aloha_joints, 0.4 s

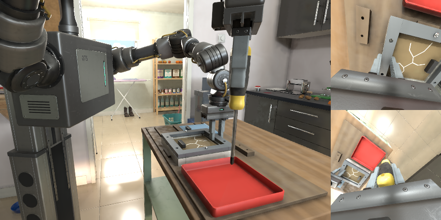R joints 141 27 -137 83 -78 45 -34, 552 -345 1193, 0 0 -100, -25 -97 0, 33. L joints 106 -4 -117 72 -68 23 100, 580 20 957, 1 1 -100, -92 -40 -1, 24. Torso joints 730. Base. Camera 474 -670 1216, -12 97 -23, 99 12 0
[1.846, -0.069, -2.039, 1.252, -1.190, 0.398, 1.748, 0.22, 2.453, 0.470, -2.400, 1.448, -1.363, 0.793, -0.585, 0.30, 0.730, 0.000, 0.000, 0.000]

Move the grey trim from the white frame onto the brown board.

[1.858, -0.062, -2.029, 1.244, -1.200, 0.430, 1.735, 0.00, 2.454, 0.471, -2.399, 1.451, -1.363, 0.792, -0.584, 0.00, 0.730, 0.000, 0.000, 0.000]
